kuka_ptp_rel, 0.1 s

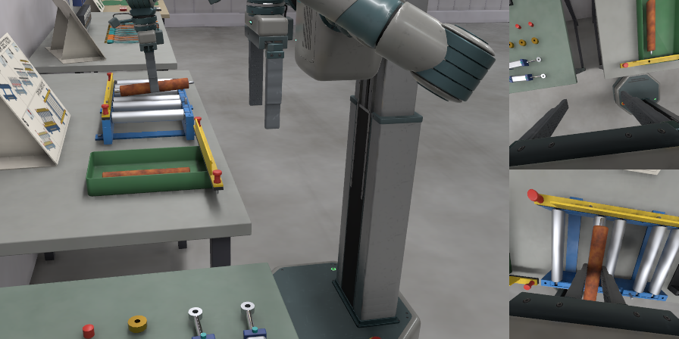R joints 91 42 -94 115 -86 89 -107, 522 -188 124, -9 -1 -100, 0 -100 1, 31. L joints -21 83 49 127 102 -116 36, 347 521 257, 0 0 -100, 0 -100 0, 128. Torso joints 723. Base. Camera 551 1462 544, -18 -90 -39, -98 19 1

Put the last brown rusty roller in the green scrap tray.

R: PTP_REL {A1 0.20, A2 -3.21, A3 -0.01, A4 -0.45, A5 -0.49, A6 -0.17, A7 2.86}
R: GRIP(1.3)
L: PTP_REL {A1 0.08, A2 0.13, A3 0.09, A4 -0.12, A5 0.18, A6 -0.09, A7 0.01}
SET_torso({t1 -1.6})
